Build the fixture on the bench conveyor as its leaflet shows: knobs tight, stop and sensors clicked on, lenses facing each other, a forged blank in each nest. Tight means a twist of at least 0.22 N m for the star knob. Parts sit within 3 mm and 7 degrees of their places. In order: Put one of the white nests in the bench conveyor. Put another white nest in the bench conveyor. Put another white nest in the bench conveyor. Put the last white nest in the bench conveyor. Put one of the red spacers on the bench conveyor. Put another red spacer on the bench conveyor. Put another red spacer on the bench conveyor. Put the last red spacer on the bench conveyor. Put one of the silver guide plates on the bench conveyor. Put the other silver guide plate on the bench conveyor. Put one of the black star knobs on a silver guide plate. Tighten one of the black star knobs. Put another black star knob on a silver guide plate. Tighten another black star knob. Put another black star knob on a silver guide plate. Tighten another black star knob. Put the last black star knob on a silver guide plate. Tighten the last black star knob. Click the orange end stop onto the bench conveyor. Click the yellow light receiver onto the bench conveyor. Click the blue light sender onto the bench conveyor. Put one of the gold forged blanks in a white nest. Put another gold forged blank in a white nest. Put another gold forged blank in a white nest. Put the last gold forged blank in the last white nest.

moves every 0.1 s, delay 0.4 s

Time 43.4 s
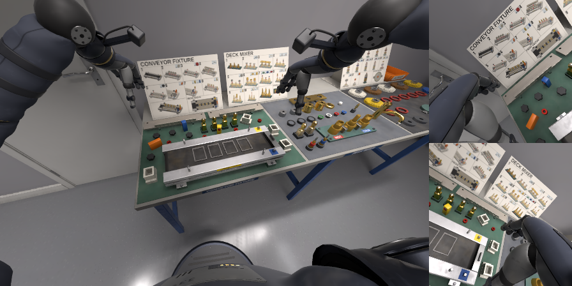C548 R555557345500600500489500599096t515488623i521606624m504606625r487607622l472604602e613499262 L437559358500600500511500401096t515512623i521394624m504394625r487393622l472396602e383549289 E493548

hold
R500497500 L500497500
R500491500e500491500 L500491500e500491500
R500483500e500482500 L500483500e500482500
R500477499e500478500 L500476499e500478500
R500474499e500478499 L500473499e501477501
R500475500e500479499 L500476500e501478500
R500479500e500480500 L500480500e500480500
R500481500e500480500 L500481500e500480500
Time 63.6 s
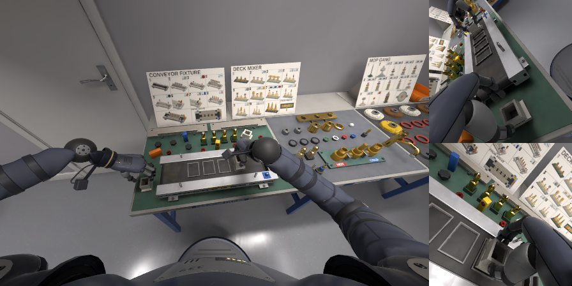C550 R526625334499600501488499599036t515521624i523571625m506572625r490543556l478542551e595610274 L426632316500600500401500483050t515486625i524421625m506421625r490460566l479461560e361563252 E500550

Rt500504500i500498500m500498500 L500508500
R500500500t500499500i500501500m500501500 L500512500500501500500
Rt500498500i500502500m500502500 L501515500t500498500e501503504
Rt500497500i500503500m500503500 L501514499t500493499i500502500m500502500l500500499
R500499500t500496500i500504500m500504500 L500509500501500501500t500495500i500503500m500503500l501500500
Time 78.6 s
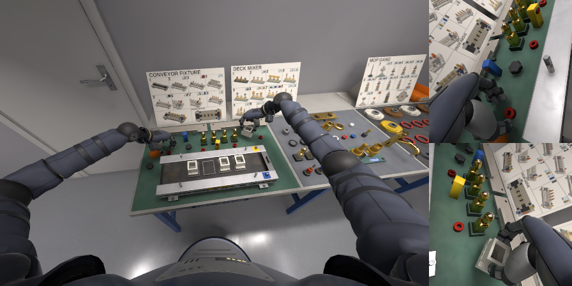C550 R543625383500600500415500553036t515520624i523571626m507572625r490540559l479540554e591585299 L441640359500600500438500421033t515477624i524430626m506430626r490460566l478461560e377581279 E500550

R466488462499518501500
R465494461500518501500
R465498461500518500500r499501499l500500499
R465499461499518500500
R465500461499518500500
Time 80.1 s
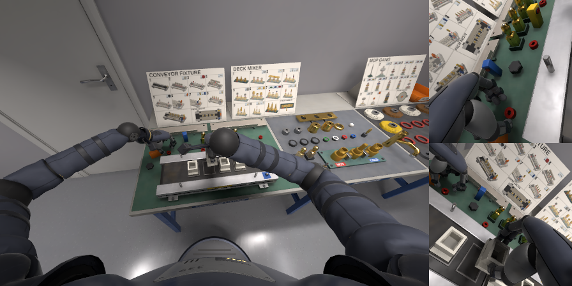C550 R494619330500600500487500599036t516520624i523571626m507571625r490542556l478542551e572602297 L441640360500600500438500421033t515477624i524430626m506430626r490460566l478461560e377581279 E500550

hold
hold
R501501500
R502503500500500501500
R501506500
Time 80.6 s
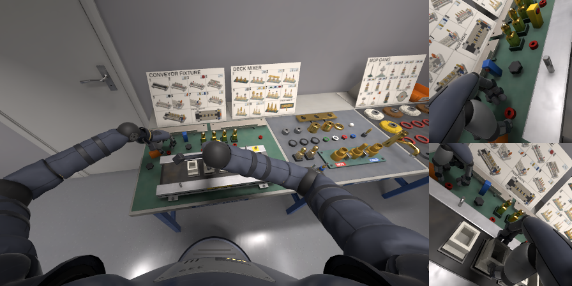C550 R493622329500600500488500599036t516520624i523571626m507571625r490542556l478542551e572603296 L441640360500600500438500421033t515477624i524430626m506430626r490460566l478461560e377581279 E500550

R500508500
R500507500
R500504500
R500502500
hold
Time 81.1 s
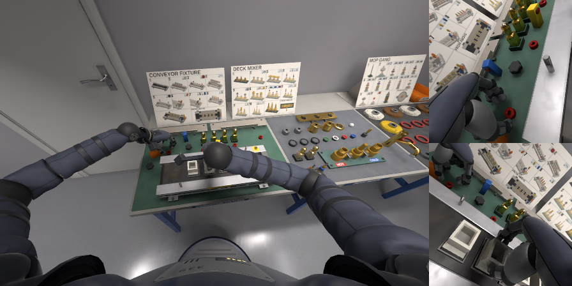C550 R493625329499600500487499599036t516520624i523571626m507571625r490542556l478542551e573604295 L441640360500600500438500421033t515477624i524430626m506430626r490460566l478461560e377581279 E500550

hold
Rt500509499i500496499m500496499 L500506500
R500500500t500499500i500499500m500499500 L500512500t500499500i500501500m500501500
Rt500498500i500501500m500501500 L500514500t500495499i500504499m500503499r500500499l501500499
Rt500498500i500503500m500503500 L500513500t500497500i500502500m500502500r500501500l501500500
Rt500497500i500504500m500504500 L500508500t500496499i500502499m500502499r500500499l500500499
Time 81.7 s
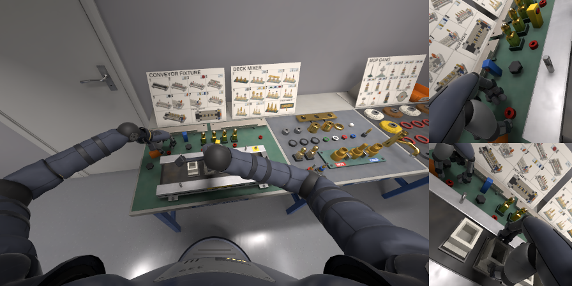C550 R493626330499600500487499599036t516520624i524572626m507572625r490542556l478542551e573604295 L441641360500600500438500421033t515477624i524430626m506430626r490460566l478461560e377581279 E500550

Rt500495500i500506500m500506500r500499502l500499501 Lt500501500i500499500m500499500r500500501l500501500
Rt500497500r500498506l501497503 Lm500499500
Rr500499505l501498505 Lt500498501i500503501m500503501
Lm500504500
R500499500r500500502l500500502 Lt500496500i500504500m500505500l500499500
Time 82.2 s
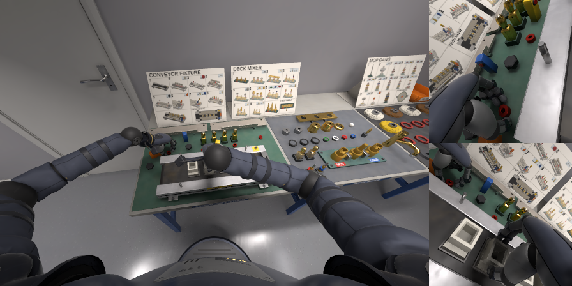C550 R493626330499600500487499599044t515517624i524575626m507575626r490542556l478542551e573604295 L441646360500600500438500421027t515474624i524433625m506432625r490460566l479461559e378583279 E500550

Rr500500502l500501503 Lt500494500i500507500m500505500
Rr500500502 Lt500494499i500507499m500505500
Rr500500502l501500502 Lt500494500i500506500m500505500r500500499
Rr500500502l500500501 L500502500500501499500t500497500i500504500m500505500
Rt500501500r500500502l500500501 Lt500495498i500502499m500501499
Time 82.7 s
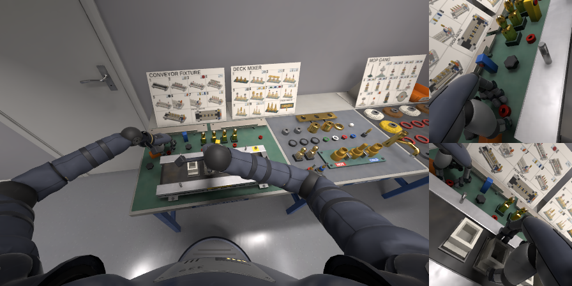C550 R493626330499600500488499599050t515514624i524579626m507579625r490540562l478539556e573604295 L441646360500600500438500421021t515473625i524437626m506437625r490460567l479461560e378583279 E500550

Rr500500502l500500501 L500502500500500500500t501490497i499503498m500502498r500500498l500500499
Lt501485496i499504498m499504498r500500497l501500497
Li499505498m499505498r500500497
R501495501 Lr500500497l501499497
R502489502t500504500i500496500m500495500 Lr500500497
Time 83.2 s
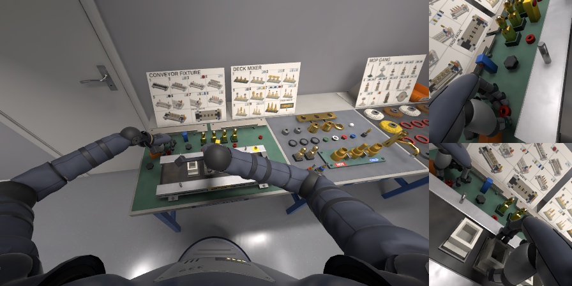C550 R493626330499600500487499599049t515515624i524579626m507579625r490540566l478540559e573604295 L441646360500600500438500422016t515472625i524441625m507440625r490460565l478461559e378583279 E500550

R508482506t500505500i500495500 Lr500500497l500500498
R516480513500498500500i500495500m500495500 Lr500500497l500500498
R527486522500497500500t500504500i500495500m500496500
R537495529499497499500t500504500 Lr500499497l500499498
R542499533500496500500m500498499r500500499e539486493
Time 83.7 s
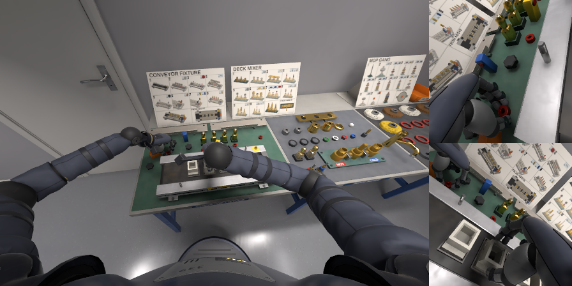C550 R494623330499600500487499599045t515517624i524577626m507576626r490540566l478540559e573603296 L441646360500600500438500421015t515471625i524441625m506440625r490460561l479460555e378583279 E500550

R542499534500495500500m500499500r500499500e539485491 L500500501
R542500534500495500500r500499500e534486490 L500496501r500499499l500499498
R542500533500496500500r500500501 L501489500
R543500533500496500500 L505476496
R543499533501496500500r500501500 L511464492i499506499r499499499
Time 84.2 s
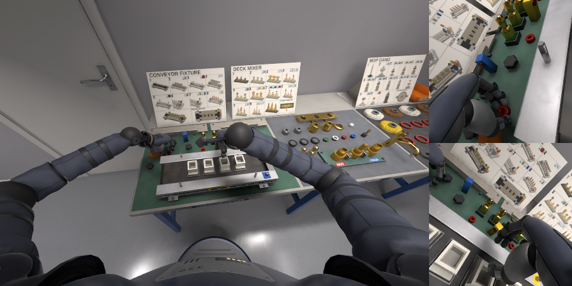C550 R512617344499600500481500598034t516522624i524571626m507571625r490540566l478540559e591595294 L441645360500600500438500421015t515471625i524441625m506440625r490459557l478459552e378583279 E500550

R543501533501496500500 L517457487
R542504533500496500500 L523456482
R541511533500496500500 L527463480
R540519532501496500500 L527472479e502492507
R538527530501496500500 L526485480
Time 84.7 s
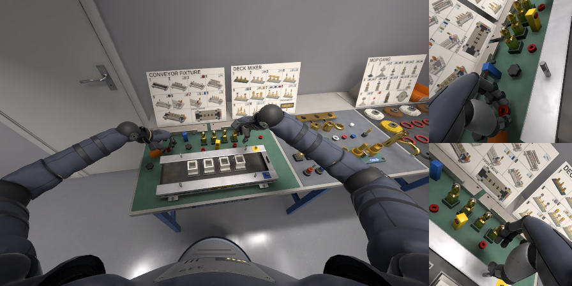C550 R535617362500600500473500596033t516523624i524571626m507571625r490540566l478540559e604589288 L444633357500600500438500421015t515470625i524441626m506440625r490458556l478458551e376579279 E500550

R535532526500496500500 L523496483
R527534521500497499500 L517504487
R519532515 L510506492t500488497i498507498r500499500
R509524508 L504505496
R502514502501499500500
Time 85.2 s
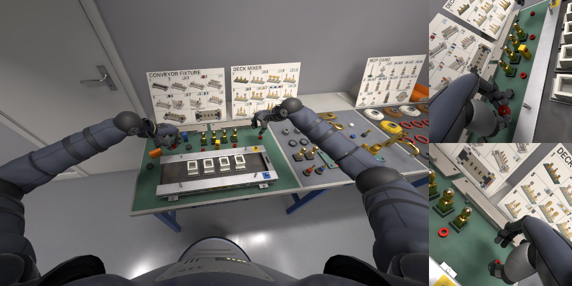C550 R560629380500600499464500593033t516523624i524571626m507571625r490541566l478540559e605588287 L459619345500600500438500421014t515470625i524441626m506440625r490458556l478458551e377577282 E500550

R500506500 Lt501491498i499504498m501504499
hold
Lm500504498
hold
L500500500
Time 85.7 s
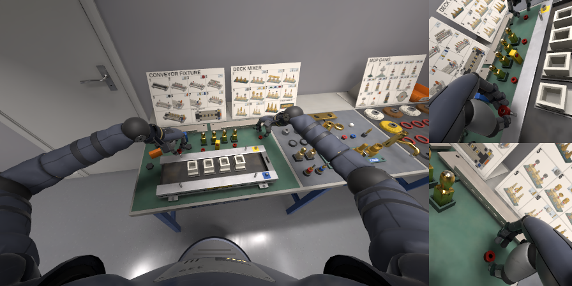C550 R565640384500600500463500593033t516523624i524571626m507571625r490541566l478540559e603590288 L462621343500600500438500422015t514470625i524441626m506440625r490457556l478458551e378578282 E500550

L501503500502500501500
L502505500503500503500
L501508500503500502500
L500511500
L500513499
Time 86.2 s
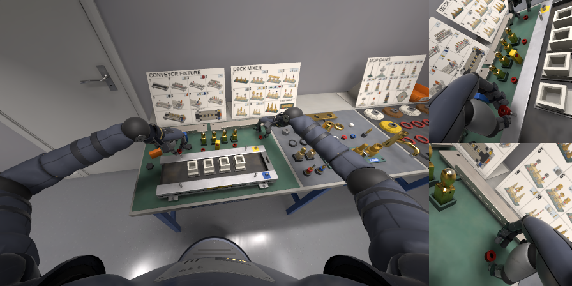C550 R565640384500600500463500593033t516523624i524571626m507571625r490541566l478540559e603590288 L462621343500600501438500421015t515470625i524441625m506440625r490457556l478458551e378579282 E500550

L500512500
L500512500
L500511500
L500509500
L500507500
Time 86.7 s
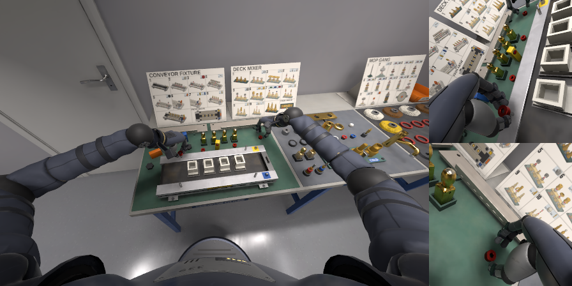C550 R565640384500600500463500593033t516523624i524571626m507571625r490541566l478540559e603590288 L462627343498600503438501422015t515471625i523441625m506440625r490457556l478458551e379581282 E500550

hold
Lt501489497i499505499
Lt501488496i499506498m500505498
Lt501487496
R500501500 Lt501490498i499505499m500504499
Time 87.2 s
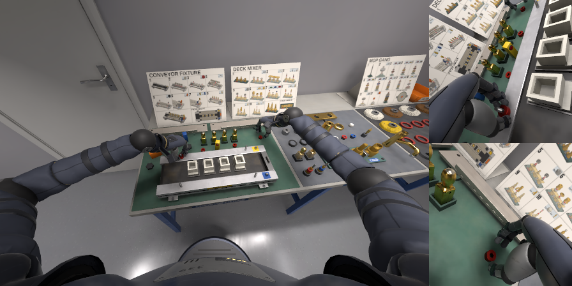C550 R565640384500600500463500593033t516523624i524571626m507571625r490541566l478540559e603590288 L462631343498600504438502421015t515471625i523441625m506440625r490457556l478458551e379583281 E500550

R500506500 Lt500497500i500501500m500501500
R500511500t499503500i500497500m500497500 L500501500t500501500i500499500m500499500
R499514500t500504499i500497499m500498499r500500499 Lt500503500i500498500m500498500
R499513500t500503500i500496500m500497500r500499500 Lt500504500i500496500m500497500
R500507500500501501500t500504500i500495500m500495500 Lt500504500i500495500m500496500
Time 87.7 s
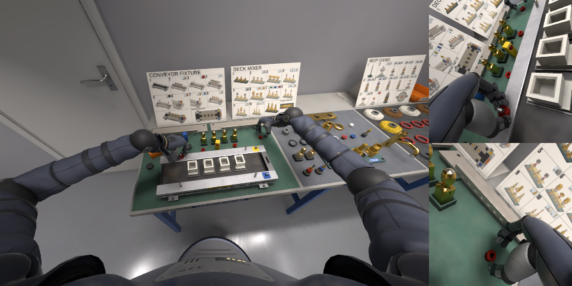C550 R565640384500600500463500593033t516523624i524571626m507571625r490541566l478540559e603591288 L462631343498600504438501421015t515470625i524441626m506440625r490457556l478458551e379583281 E500550

R500502500 Lt500507500i500492500m500493500r500502504l500502504
Rt500504500i500495500m500495500 Lr500501503l500501503
Rt500504500i500495500m500495500r500501500 Lr500502507l501502506
Rt500505500i500495500m500495500 Lt501503500l501500503
Rt500506500i500494500m500495500 Lr500500504l500500503
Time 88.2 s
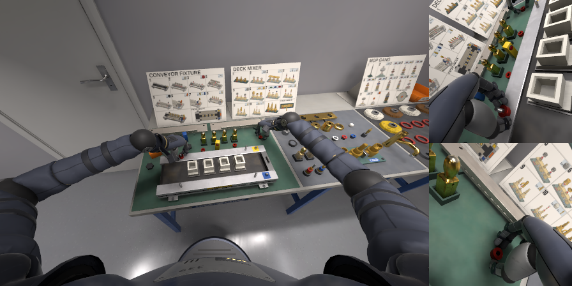C550 R565646384499600500463500593023t515527624i524564625m507565625r490540566l478540559e601593287 L462631343498600504438502421025t515475624i524435626m506434625r490458557l478459552e379583281 E500550

Rt500502500i500494500m500499500 Lr500500502l500500502
Rt500506498i500498499m500498499 Lt500499500i500498500r500500502
Rt501511497i499498498m499496498r500500498l501500499 Lt500496500i500499500l501501502
Rt501516495i498496497m499494497r500500497l501500497 Lt500495499i500501499m500502499
Rt501514496r500500497 Lt500491499i500504499m500504499r500500498l501500499
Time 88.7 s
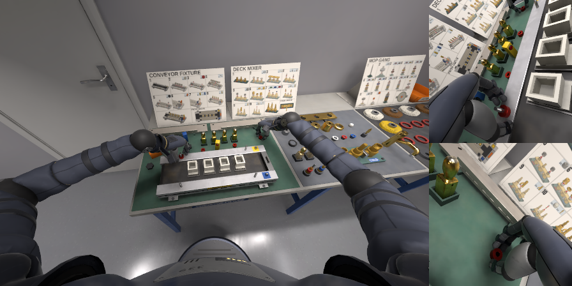C550 R565645384499600500463500593017t515528625i524559626m507560626r490540566l478540559e602592288 L462631343498600504438502422033t515479624i524432626m506431625r490459564l478460557e379583281 E500550

Ri499494499r500500497l501500498 L500500501t500491498i500504499m500504498
Rr500500497l500500498 L500496501t500495499i500501500m500501499
Ri499494498r500500497l500500498 L501489501500501500500t500502501i500497501m500497501r500500501l500500501
L503478503500506500500t500506501i500495501m500495502r500500502l500500502
Rr500501497l500501498 L506470506499512500500m500496501
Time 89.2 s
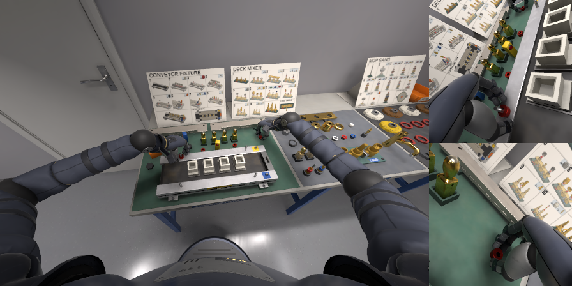C550 R565646384499600500463500593015t515529624i523559625m506559625r490540563l479540557e601593288 L462631343498600504438501421025t515474624i524434625m506433625r490460564l479461558e379583281 E500550

L510469510499521500500r500500501
L514473514499529500500i500499500
Rr500501498l500501498 L517482516499534500500
R500500500 L518493517499537500500
R497496497 L519504517499538499500
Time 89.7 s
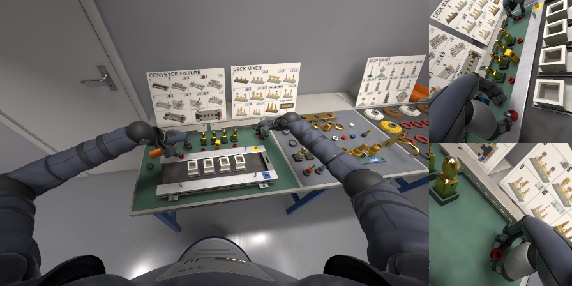C550 R565646384499600500463500593014t515530624i524559625m506560625r490541559l478541553e602593287 L465619346498600503424501435032t515477624i524430625m506430625r490460566l479461559e380578286 E500550

R494490493r499501499 L519513517499538499500
R488481486 L519523517499538500500
R483473480 L518530516500537501500
R480468476e513490495 L517534516500535501500
R478465475 L516534515500532501500
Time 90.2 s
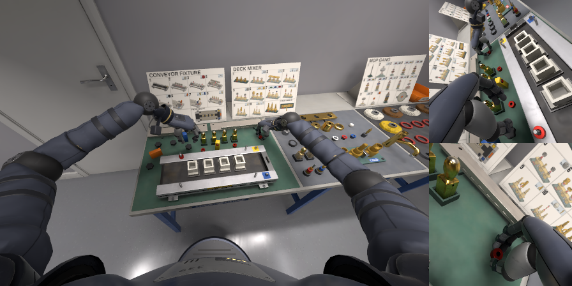C550 R563644382499600500463500593014t515530624i524559625m506560625r490542557l478542551e603592286 L475617354500600501400501497032t515477624i524429625m506429625r490460566l479461560e396577300 E500550

R477465474499499500500 L512531511500525501500
R476468472 L507528507501517500500
R474473470 L502520503501508500500
R473480470 L500512501
R475490472 L499506501
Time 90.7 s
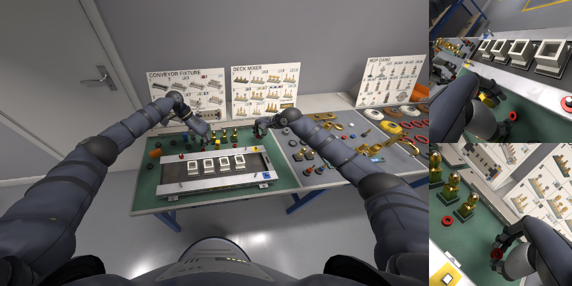C550 R553629371500600500463499593014t515530624i524559625m506560625r490542556l478542551e609588283 L484633361500600499415500553032t515477624i524429625m506429625r490460566l479461560e426580313 E500550

R478499476
R485504483 L500500500
R491506489
R496504495
hold
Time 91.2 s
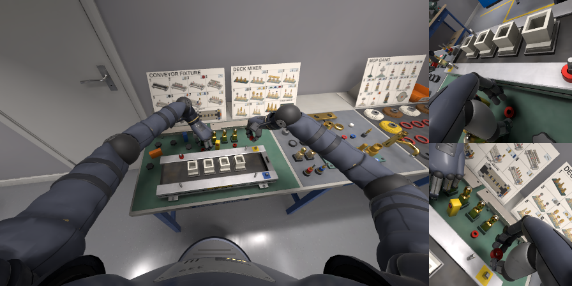C550 R539619355500600500463500593014t515530624i524559625m506560625r490542556l478542551e609589283 L485641363500600500421500562032t515477624i524429625m506429625r490460566l479461560e432581313 E500550

R500500500
hold
R500501500
R499503500502500499500
R499505500503500498500
R499508500502500499500
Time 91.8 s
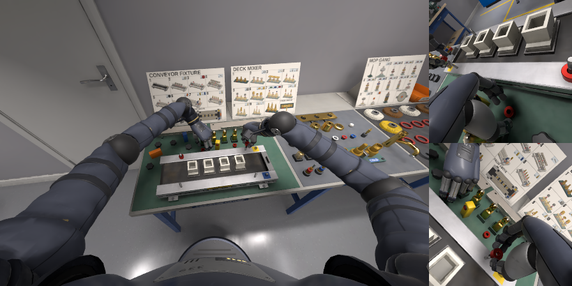C550 R536620352500600500463500593014t515530624i524559625m506560625r490542556l478542551e608590282 L485641363500600500421500561032t515477624i524429625m506429625r490460566l479461560e432581313 E500550

R500511500
R500513500
R500512500
R500512500
R500512500
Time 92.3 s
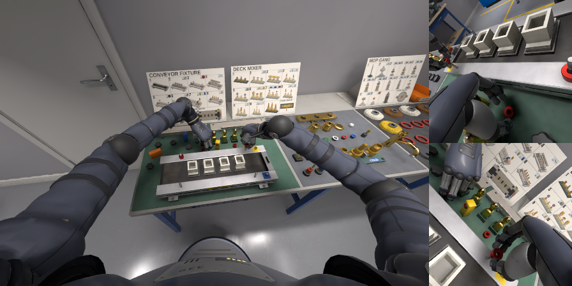C550 R536624352501600502463498593014t515530624i524559625m506560625r490542556l478542551e608592281 L485641363500600500421500561032t515477624i524429625m506429625r490460566l479461560e432581313 E500550

R500510500
R500507500t500512497i499494498r500501499
hold
hold
hold
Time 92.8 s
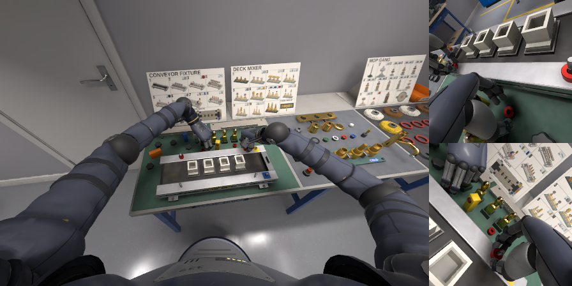C550 R536630353501600502463498593014t515530624i524559625m506560625r490542556l478542551e608594279 L485641363500600500421500561032t515477624i524429625m506429625r490460566l479461560e432581313 E500550

Rt500506499i499497499m500497499 L500506500
R500502500t500501500i500501500m500499500 L501511500500501500500t500498500i500502500m500502500
Rt500498500i500502500m500501500 L501513500t500496500
Rt500497500i500503500m500503500 L500512501t500498500i500502500
Rt500496500i500504500m500504500 L500507500t500497500i500502500m500501500
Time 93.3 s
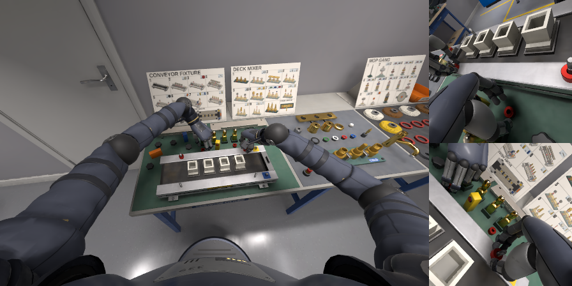C550 R536631353501600502463498593015t514529624i524559625m506560625r490543556l478542551e608594280 L485642363500600500421500562032t515477624i524429625m506430625r490460566l479461560e432581313 E500550

Rt500494500i500508500m500508500r500499502l500499501 L500502500t500501500i500501500
Rt501494500r501496503l500500503
Rt501495500i500505500r500499505l500499504 Lt499497500i500504500m500504500
Rt500501500i500504501r500499504l501497504 Li500505500
Ri500504501r500501505l501498504 Li500505500m500505500
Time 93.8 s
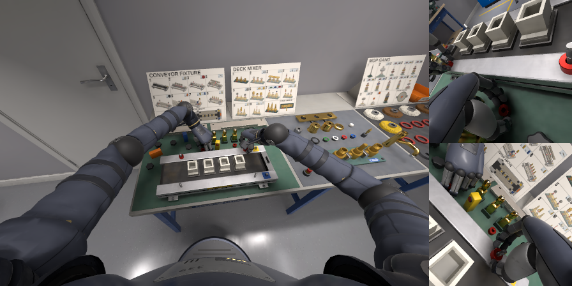C550 R536631353501600502463498593024t514525624i524564625m506565626r490543556l478541551e607594280 L485646363500600500422500562027t516474624i524432625m506432625r490460566l479461560e435583313 E500550

Rt500503500i500504501l501499504 Lt500496500i500507499m500505500
Rr500501503 Li500507499m500505500
Ri501504500r500500502 Lt500497500m500505500
Lt500499500i499501500m500501500
Rr500499501 Lt501494498i499502499m500502498r500500499l500500499
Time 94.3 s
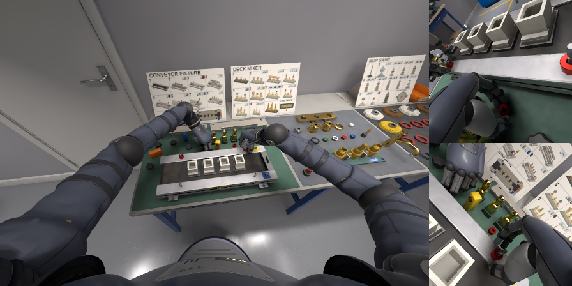C550 R536631353501600503463498593030t515524624i523568625m506569626r490541564l479539558e607594280 L485646363500600500422500562018t515470624i524437626m506438625r490460566l479461560e435583313 E500550

Ri500499500 Lt501490497i499504498m500504498r500500497l500500497
Ri499498500 Lt501489497i499506498
R500499500i499498500 Li499507498m500505498r500500497l501499497
R500495500 Lr500500497l501499498
R501490500i500499500 Ll501499498
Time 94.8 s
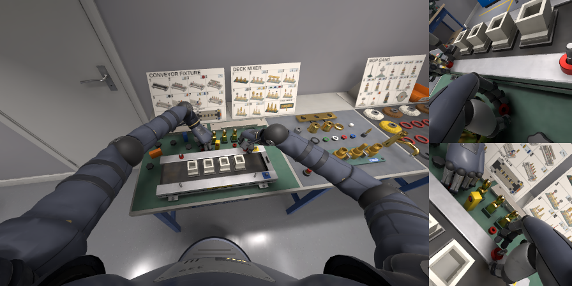C550 R536631353501600502463498593031t515524624i524572625m506569626r490540566l479539559e607594279 L485646363500600500422500562015t515469624i524437625m506439625r490460565l479461558e435583313 E500550

R507479498 Lr500500497l500500498
R514469495
R523464492 Lr500499497l500500498
R530465488499499500500
R537470486e530472479
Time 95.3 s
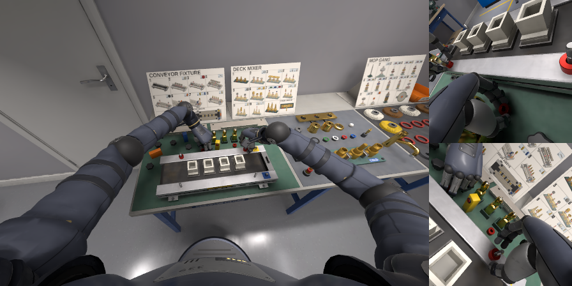C550 R538624352501600503463498593030t515524624i523569625m506569626r490540566l479539559e609592280 L485646363500600500422500562015t515468624i524437625m507439625r490460560l479460554e435583313 E500550

R541477485499499500500 Lr500499498l500499498
R544485484499499501500 L499496500
R544493483498498501500 L499490500
R541497484 L500479500t500494499i499504499m500503499r499499499e490490503
R536499486 L499469498500499500500r499499500
